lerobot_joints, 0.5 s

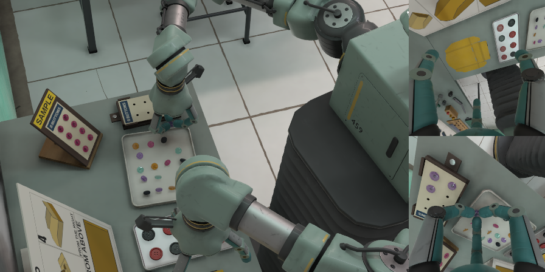R joints 67 66 -67 126 -137 119 117, 380 -324 40, 0 0 -100, 17 98 0, 10, tips 0 -13 133, 11 6 132, -11 6 133. L joints 116 17 -100 80 -102 112 -65, 524 60 241, 0 0 -100, 0 -100 0, 142, tips 0 82 147, 71 -41 147, -71 -41 147. Torso joints 280. Base. Camera 781 456 1331, -29 -46 -84, -88 48 4
{"right_j1.pos": 67.2, "right_j2.pos": 66.4, "right_j3.pos": -67.2, "right_j4.pos": 126.2, "right_j5.pos": -136.8, "right_j6.pos": 119.2, "right_j7.pos": 117.1, "right_grip.pos": 7, "right_thumb_x.pos": 0.0, "right_thumb_y.pos": -12.9, "right_thumb_z.pos": 132.5, "right_index_x.pos": 11.4, "right_index_y.pos": 6.3, "right_index_z.pos": 132.5, "right_middle_x.pos": -11.1, "right_middle_y.pos": 6.3, "right_middle_z.pos": 132.9, "left_j1.pos": 116.0, "left_j2.pos": 16.6, "left_j3.pos": -100.2, "left_j4.pos": 80.4, "left_j5.pos": -102.0, "left_j6.pos": 112.3, "left_j7.pos": -64.7, "left_grip.pos": 100, "left_thumb_x.pos": 0.0, "left_thumb_y.pos": 82.0, "left_thumb_z.pos": 146.6, "left_index_x.pos": 71.1, "left_index_y.pos": -41.0, "left_index_z.pos": 146.5, "left_middle_x.pos": -71.1, "left_middle_y.pos": -41.0, "left_middle_z.pos": 146.5, "t1.pos": 280.0, "forward.pos": 0.0, "left.pos": 0.0, "turn_left.pos": 0.0}

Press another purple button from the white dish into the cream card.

{"right_j1.pos": 63.9, "right_j2.pos": 73.8, "right_j3.pos": -64.0, "right_j4.pos": 121.0, "right_j5.pos": -134.5, "right_j6.pos": 115.7, "right_j7.pos": 121.4, "right_grip.pos": 0, "right_thumb_x.pos": 0.0, "right_thumb_y.pos": -10.2, "right_thumb_z.pos": 130.6, "right_index_x.pos": 7.3, "right_index_y.pos": 3.6, "right_index_z.pos": 129.8, "right_middle_x.pos": -6.9, "right_middle_y.pos": 4.2, "right_middle_z.pos": 129.8, "left_j1.pos": 116.0, "left_j2.pos": 16.6, "left_j3.pos": -100.2, "left_j4.pos": 80.3, "left_j5.pos": -102.0, "left_j6.pos": 112.3, "left_j7.pos": -64.8, "left_grip.pos": 100, "left_thumb_x.pos": 0.0, "left_thumb_y.pos": 82.0, "left_thumb_z.pos": 146.6, "left_index_x.pos": 71.1, "left_index_y.pos": -41.0, "left_index_z.pos": 146.5, "left_middle_x.pos": -71.1, "left_middle_y.pos": -41.0, "left_middle_z.pos": 146.5, "t1.pos": 280.0, "forward.pos": 0.0, "left.pos": 0.2, "turn_left.pos": 0.0}
